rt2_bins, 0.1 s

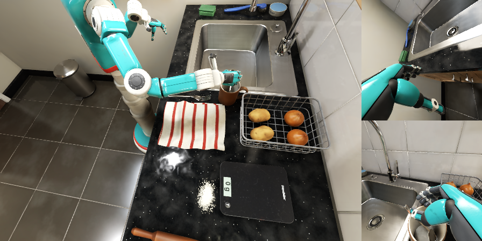R 326 -448 142, 65 46 -61, 62 -78 7, 16, tips 10 19 81, 14 45 82, 3 46 82, -8 47 80, -19 48 72. L 253 -25 111, 0 0 -100, -100 0 0, 63, tips 10 8 81, 14 -69 82, 3 -70 83, -8 -70 80, -19 -69 68. Camera -58 -731 625, 21 43 -88, 81 -58 -9

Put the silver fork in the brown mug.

0 120 124 135 126 129 130 174 128 128 128 128 128 128 128 128 128 128 128 128 128 128 128 128 128 128 128 128 128 0 128 128 128 128 128 128 128 128 128 128 128 128 128 128 128
